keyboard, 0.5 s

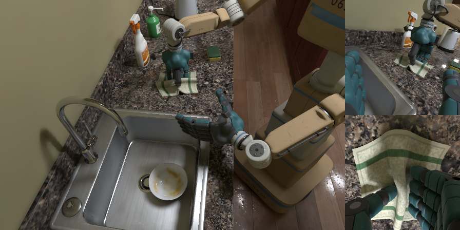R -33 752 854, 0 100 1, -2 -1 100, 23, tips 0 -24 179, 43 25 183, 14 25 183, -14 25 183, -43 25 183. L 62 661 567, -57 11 81, 78 -23 58, 156, tips 0 97 180, 43 -93 183, 14 -93 183, -14 -93 183, -43 -93 183. Camera 1650, -6 77 64, 100 8 0

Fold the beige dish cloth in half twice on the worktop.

R> d1 f1 s5 x19 thumb 0 20 -7 index 0 -9 -3 middle 0 -9 -3 ring 0 -9 -3 little 0 -9 -3
